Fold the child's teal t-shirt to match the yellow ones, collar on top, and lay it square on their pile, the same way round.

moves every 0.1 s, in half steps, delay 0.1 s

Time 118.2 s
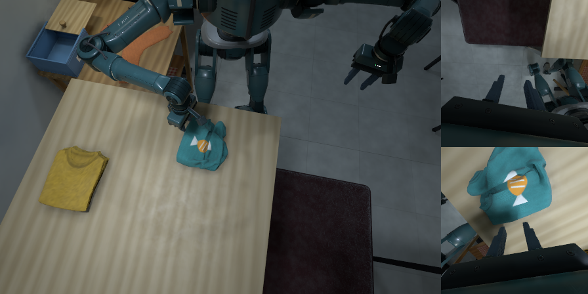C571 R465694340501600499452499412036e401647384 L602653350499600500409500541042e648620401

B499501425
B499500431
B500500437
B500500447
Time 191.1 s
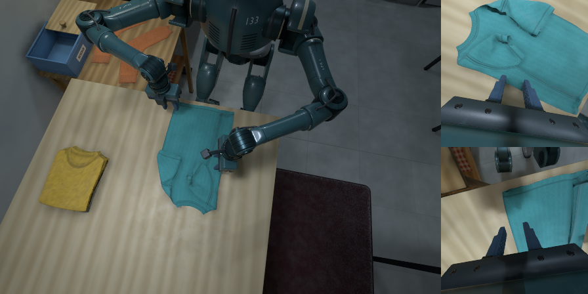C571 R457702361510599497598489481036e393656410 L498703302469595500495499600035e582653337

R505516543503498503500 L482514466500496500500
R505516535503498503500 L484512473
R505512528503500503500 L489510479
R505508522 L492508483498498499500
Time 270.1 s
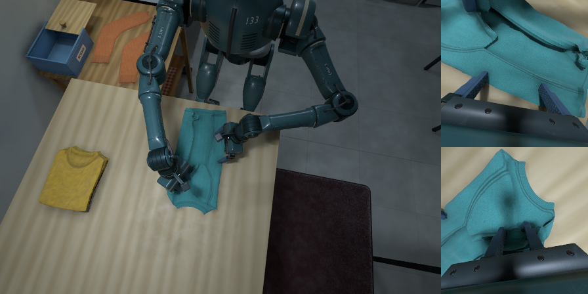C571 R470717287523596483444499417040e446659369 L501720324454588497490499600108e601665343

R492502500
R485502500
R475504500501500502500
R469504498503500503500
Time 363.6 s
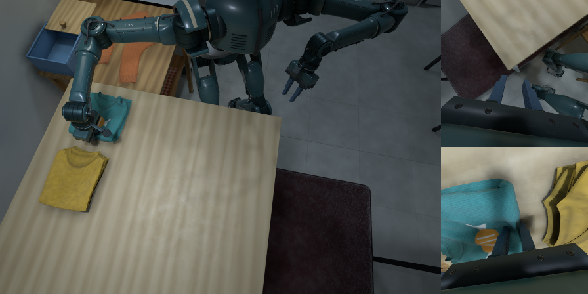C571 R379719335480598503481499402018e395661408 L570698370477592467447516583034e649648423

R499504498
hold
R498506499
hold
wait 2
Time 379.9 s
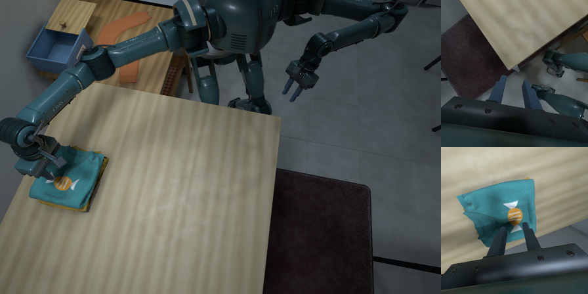C571 R371684289485596478483475405034e406652369 L570698370477592468447516583034e649647423

R504498509501500498540
R507496514502500499540
R509494519502500499540
R511492528504500499540
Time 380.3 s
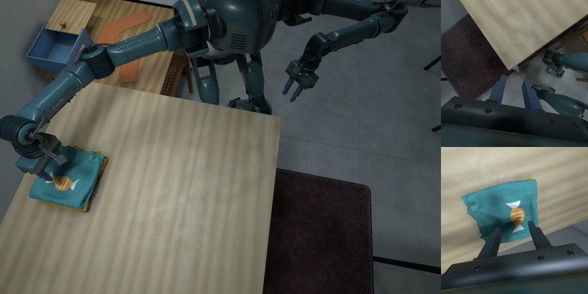C571 R373683291486597479483476404066e404653371 L570698370477592468447516583034e649647423

R514492535505500497540
R517490539507500498535
R517488544507500498500
R519486546507500496500
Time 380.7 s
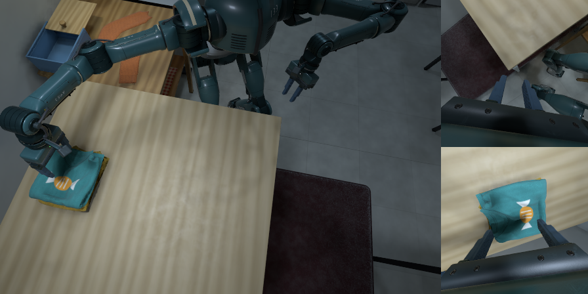C571 R375682298487597482482480404097e402654376 L570698370477592468447516583034e649647423

R519486546507500496500e490512524
R519488544507500496500
R519488544509500496500
R520486542509500498500e493512519 Le501498498
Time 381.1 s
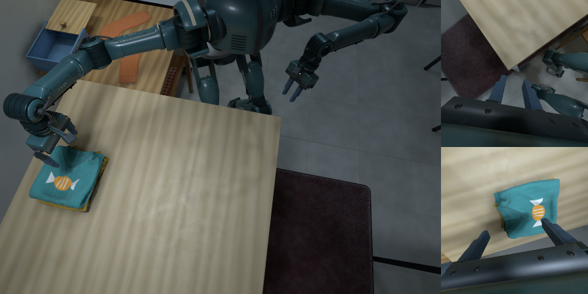C571 R379679308489599487482485403110e399656382 L570699370477592468447516583034e649648423

R520488542507500498500
R518488542507500496500
R517490544507500496500e492490529 Le498502499
R518488542507500496500e490476537 Le498502499
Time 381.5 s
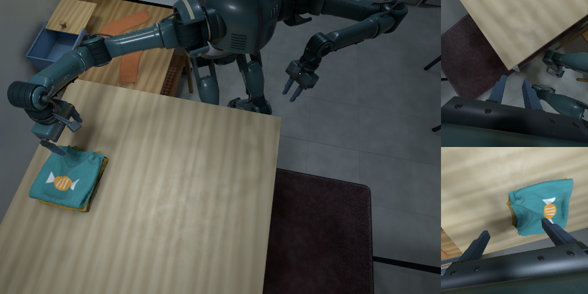C571 R383676317491599492482491402110e398658386 L570698370478592468447516583034e649648423

R520488542509500498500e492470539 Le500504500
R518488540507500498500e495472536
R517488538507500498500e495474534
R514490533505500497500
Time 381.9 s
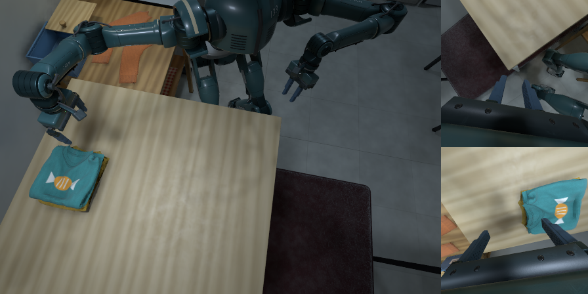C571 R387674326492600497482496402110e396653394 L570699370478592468447516583034e649648423

R510492525505500497500e498484522
R506496516
R505496512e499486510
hold
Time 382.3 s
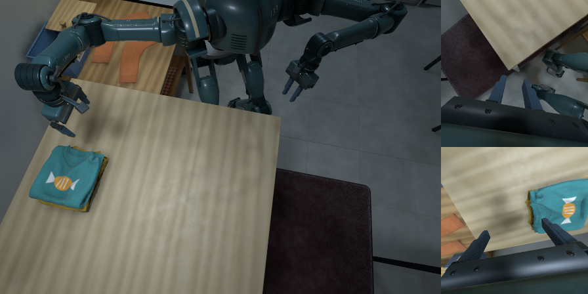C571 R389672330494600500482499402110e396650399 L570698370478592468447516583034e649648423

hold
hold
hold
hold
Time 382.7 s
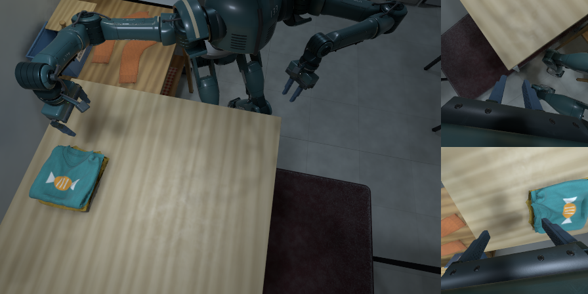C571 R389672331494600500482499402110e396649400 L570698370477592468447516583034e649648423

hold
hold
hold
hold
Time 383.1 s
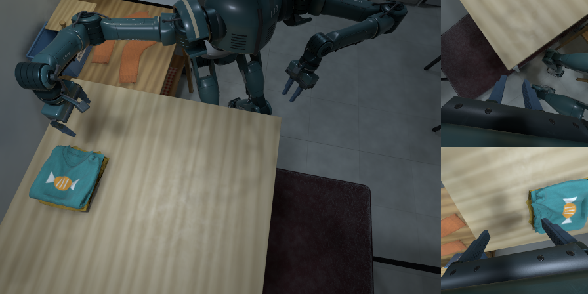C571 R389672331494600500482499402110e396649400 L570698370477592468447516583034e649648423

done
